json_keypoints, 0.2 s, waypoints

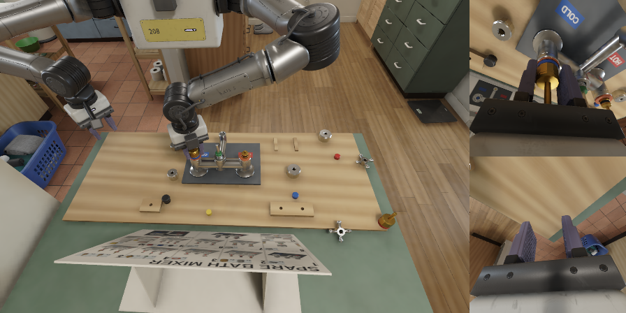R 416 -176 1019, 0 0 -100, 76 -65 0, 40. L 456 89 969, 0 0 -100, -42 91 0, 31. Base. Camera 889 252 1485, -62 -6 -78, -4 100 -5
{"right": {"points": [416.4, -176.5, 1138.6, 393.4, -156.9, 1018.8, 438.8, -195.7, 1018.5]}, "left": {"points": [456.5, 88.9, 1089.3, 445.1, 112.2, 969.4, 466.7, 65.8, 969.3]}, "base": [0.0, 0.0, 0.000]}

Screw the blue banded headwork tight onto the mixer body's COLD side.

{"right": {"points": [417.0, -177.1, 1139.1, 394.0, -157.5, 1019.2, 439.4, -196.3, 1019.1]}, "left": {"points": [457.7, 87.4, 1089.3, 447.2, 109.5, 969.3, 467.6, 65.2, 969.3]}}
